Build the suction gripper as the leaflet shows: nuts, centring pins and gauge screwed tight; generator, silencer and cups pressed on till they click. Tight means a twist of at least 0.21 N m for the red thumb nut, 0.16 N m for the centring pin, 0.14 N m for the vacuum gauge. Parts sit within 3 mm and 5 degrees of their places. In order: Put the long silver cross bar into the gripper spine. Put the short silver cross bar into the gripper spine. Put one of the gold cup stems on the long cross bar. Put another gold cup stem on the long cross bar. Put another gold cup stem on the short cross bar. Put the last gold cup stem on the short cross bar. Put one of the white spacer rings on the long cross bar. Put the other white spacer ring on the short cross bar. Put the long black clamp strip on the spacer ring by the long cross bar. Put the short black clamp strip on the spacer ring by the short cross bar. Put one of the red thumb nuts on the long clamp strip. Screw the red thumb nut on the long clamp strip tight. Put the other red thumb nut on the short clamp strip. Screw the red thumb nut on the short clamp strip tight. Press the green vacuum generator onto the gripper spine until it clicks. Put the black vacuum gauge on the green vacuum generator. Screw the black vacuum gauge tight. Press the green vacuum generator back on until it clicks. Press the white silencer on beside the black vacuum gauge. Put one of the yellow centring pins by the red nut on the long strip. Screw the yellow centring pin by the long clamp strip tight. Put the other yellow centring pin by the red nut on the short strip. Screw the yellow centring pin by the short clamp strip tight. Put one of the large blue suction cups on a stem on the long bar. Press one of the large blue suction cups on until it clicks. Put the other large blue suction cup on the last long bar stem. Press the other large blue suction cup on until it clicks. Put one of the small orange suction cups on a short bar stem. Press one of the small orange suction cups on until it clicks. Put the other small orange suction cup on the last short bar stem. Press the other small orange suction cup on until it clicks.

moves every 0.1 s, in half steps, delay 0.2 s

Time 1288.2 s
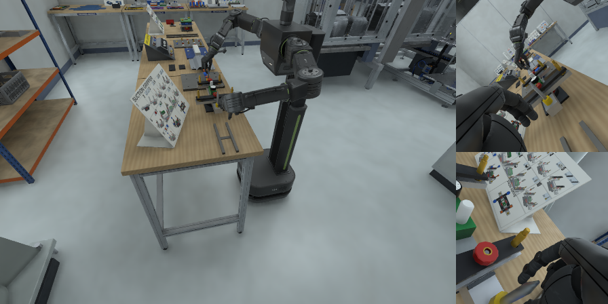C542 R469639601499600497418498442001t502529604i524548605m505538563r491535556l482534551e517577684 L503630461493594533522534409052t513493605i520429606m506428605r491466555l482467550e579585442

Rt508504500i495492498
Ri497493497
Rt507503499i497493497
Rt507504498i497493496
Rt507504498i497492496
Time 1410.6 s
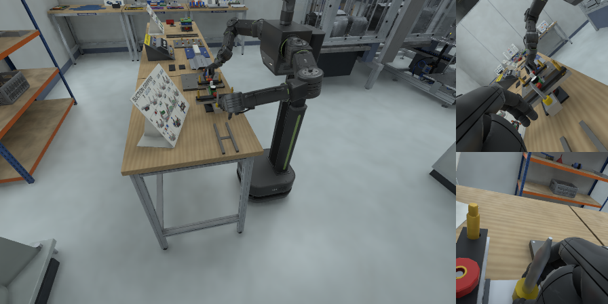C542 R470654601488591461405500531019t515523604i519555605m506555605r491536547l482535542e514590681 L502630461493594533522534409052t513493605i520429606m506428605r491466555l482467550e579585442

R504500501500514500500
R504500501500514500500
R504500501500514500500
R504500501500514500500
R504500501500514500500t501528488
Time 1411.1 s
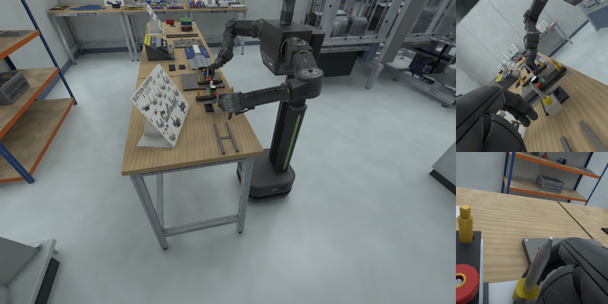C542 R470654601483591463409500541019t514523604i519555605m506555605r491536547l482535542e511592678 L503630461493594533522534409052t513493605i520429606m506428605r491466555l482467550e579585442

R504500501498514499500
R504500501498514499500
hold
R503500502500506500500
hold
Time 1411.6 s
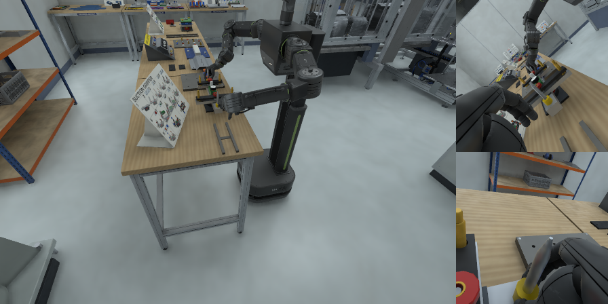C542 R470654601480591465414500550019t514523604i519555605m506555605r491536547l482535542e509593676 L503630461493594533522534409052t513493605i520429606m506428605r491466555l482467550e579585442

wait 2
Rt501515496i499492498m499493498
Rt500499500i500499500m500499500
Ri500501500m500501500
R503500502t500499500i500502500m500502500
Rt500499500i499502500m500502500
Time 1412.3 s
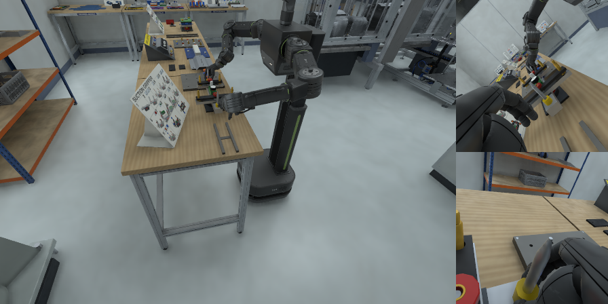C542 R470654601479591465414500552022t514521605i520556606m506557606r491536547l482535542e509593676 L503630461493594533522534409052t513493605i520429606m506428605r491466555l482467550e579585442

Rt500498500i499502500m500503500
Rt499492499i500508499m500507499r500500502l500499503
Rt499492500i501509500r500499503
Rt499494500i501506500m499505500r500498506l501498505
Rl500499502
Ri500499500r500500503
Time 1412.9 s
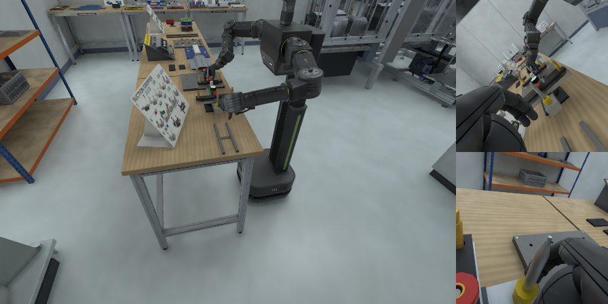C542 R470654601479591465414500552039t513513604i520566606m506564605r491535550l482534545e509593676 L503630461493594533522534409052t513493605i520429606m506428605r491466555l482467550e579585442

Rr500500502l500500501
Rr500500502
Rt500501500
Rr500500502l500500501
Rr500500501l500500501
R502498501500498500500l500500501
R502498501500492500500l501500502
R502498501500486500500
R500496503500478500500e515484516
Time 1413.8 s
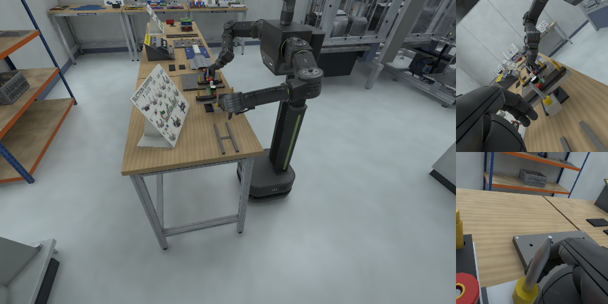C542 R470654601479591465414500551039t513513605i520565606m505565605r491534555l482533549e509593676 L503630461493594533522534409052t513493605i520429606m506428605r491466555l482467550e579585442

R500496503500472500500
R499496504499466502500
R500496503499462502500
R499496504499462502500
R499496504500462500500
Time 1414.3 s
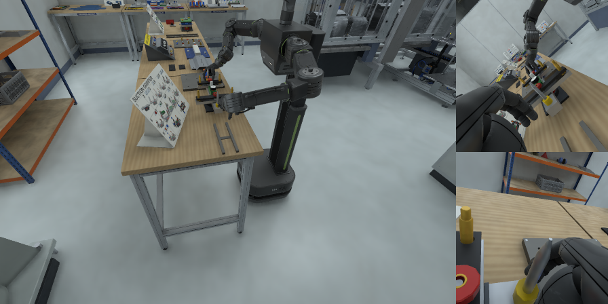C542 R470653601486591462406500534039t513513604i520565606m505565605r492534555l482533550e514590681 L503630461493594533522534409052t513493605i520429606m506428605r491466555l482467550e579585442

R499498504498462499500
R500498503498460499500
R499500502497460500500
R499500502499460502500
R499500502500460500500
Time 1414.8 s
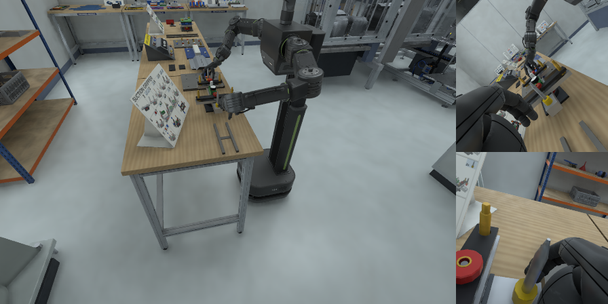C542 R470653601498591459400500505039t513513604i520565606m505565605r492534555l482533550e520588685 L503630461493594533522534409052t513493605i520429606m506428605r491466555l482467550e579585442

R500498503500462500500
R499498502500462500500
R500498500500462500500
R500498500500460500500
R500498500500460500500
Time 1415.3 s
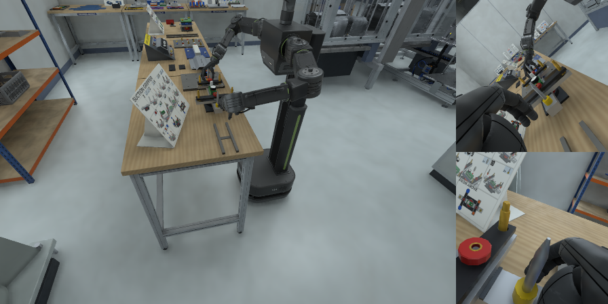C542 R470653601510591461403500476039t513513604i520565606m505565605r492534555l482533550e521586687 L503630461493594533522534409052t513493605i520429606m506428605r491466555l482467550e579585442

R499500502499460502500
R499500502499460502500
R499498502499462502500
R500498500500462500500
R500498500500460500500
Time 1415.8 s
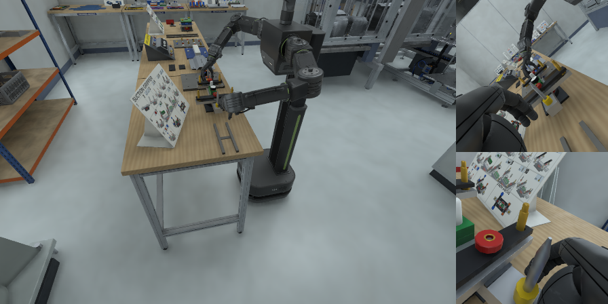C542 R470653601521591465414500449039t513513604i520565606m505565605r492534555l482533550e519584685 L503630461493594533522534409052t513493605i520429606m506428605r491466555l482467550e579585442

R500498497500460500500
R500498497500460500500
R500500497499462502500
R501500498497466500500
R503500500498470499500
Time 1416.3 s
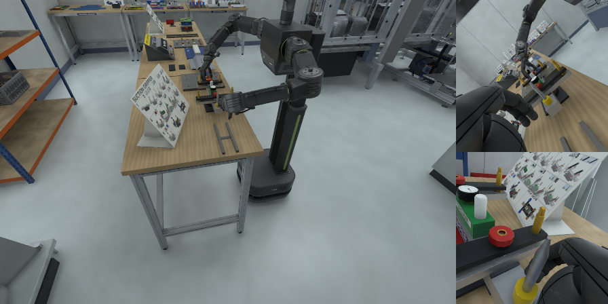C542 R470653601530591473433500426039t513513604i520565606m505565605r492534555l482533550e515584683 L503630461493594533522534409052t513493605i520429606m506428605r491466555l482467550e579585442

R502500501500478500500
R502500501500486500500
hold
hold
hold
